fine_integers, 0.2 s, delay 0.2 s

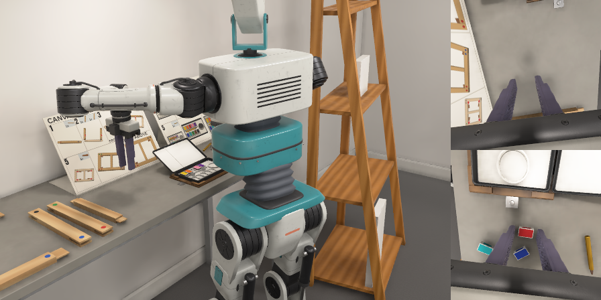R 448 -160 17, 0 0 -100, 98 21 0, 44. L 399 301 107, 0 0 -100, -97 -25 0, 38. Base. Camera -1095 903 745, 77 -53 -35, -58 -82 -4
44752,-15996,1673,19785,24398,44,4417,39944,30138,10705,-24832,19214,-42,3819,0,0,0

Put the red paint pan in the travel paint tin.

44745,-15991,1686,19786,24400,45,2189,39945,30149,10704,-24840,19212,-34,3818,-1,3,-2
